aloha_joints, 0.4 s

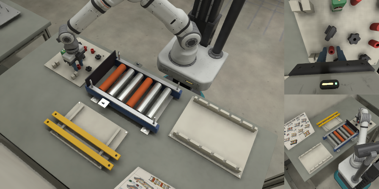R joints 46 39 89 0 51 41, 477 -426 846, 0 0 -100, -100 -5 0, 32. Torso joints 416. Base. Camera 911 269 1722, -46 -29 -84, -56 83 2
[0.796, 0.689, 1.557, 0.000, 0.896, 0.719, 0.29, 0.416, 0.000, 0.000, 0.000]

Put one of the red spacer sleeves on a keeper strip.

[0.796, 0.689, 1.558, 0.001, 0.896, 0.719, 0.09, 0.416, 0.000, 0.000, 0.000]
